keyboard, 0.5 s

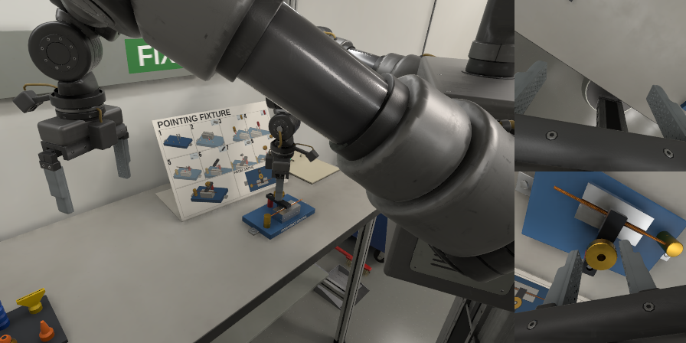R 84 490 832, 0 100 0, -12 0 -99, 41. L -247 273 461, 0 100 0, 38 0 93, 110. Base. Camera 575, 2 46 89, 100 -4 0

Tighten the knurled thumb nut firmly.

R> f1 q64
